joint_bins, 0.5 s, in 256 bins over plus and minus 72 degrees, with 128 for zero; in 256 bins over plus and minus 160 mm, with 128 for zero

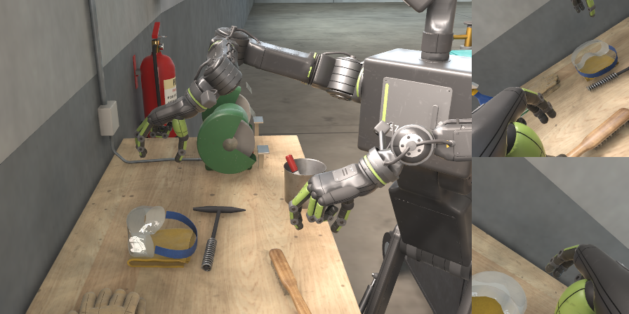R joints 116 55 -111 104 56 -90 94, 550 -364 229, 14 -15 -98, 67 -71 20, 62, tips 15 8 124, 24 85 125, 6 86 126, -10 41 66, -21 40 59. L joints 106 40 -106 109 83 -34 32, 497 25 182, 5 -23 -97, -69 70 -20, 52, tips 15 -13 125, 24 -80 125, 6 -80 125, -10 -40 66, -22 -39 60. Torso joints 470. Camera 1171 486 648, -66 -65 -38, -70 71 -2

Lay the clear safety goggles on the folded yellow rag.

done
